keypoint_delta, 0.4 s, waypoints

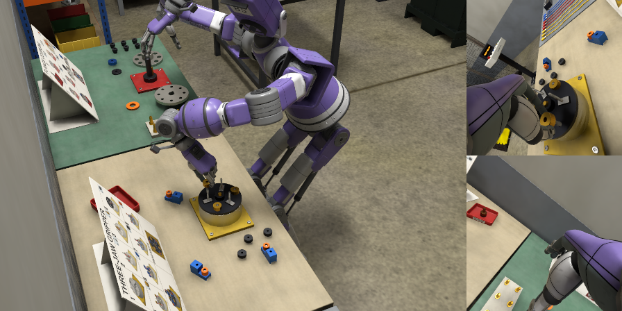R -266 879 1648, 0 100 0, -90 0 -43, 96, tips 15 -12 123, 21 106 124, 4 106 125, -13 107 122. L -108 1099 1205, 16 97 18, -74 0 67, 11, tips 15 -30 124, 15 -66 125, 7 -45 62, -10 -43 56. Base. Camera 1211, -1 64 77, 100 2 0

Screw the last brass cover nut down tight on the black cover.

R500500500 L500507500508499493492499508t502485495i503515495m500500500r500500500 B500500500
